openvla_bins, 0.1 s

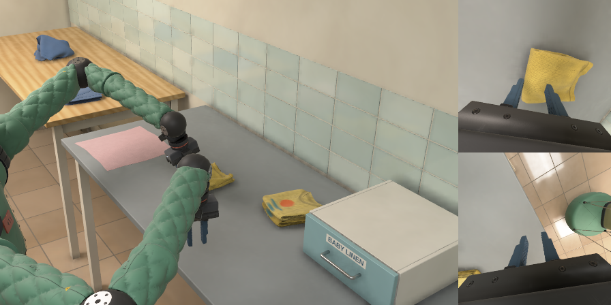R -86 232 1490, 0 89 45, -95 15 -29, 28. L -142 72 1988, 21 80 57, 80 -47 37, 43. Base. Camera 1020, 1 -89 -45

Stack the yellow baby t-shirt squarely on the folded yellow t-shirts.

128 128 128 128 128 128 64 128 132 130 128 128 128 100 128 128 128
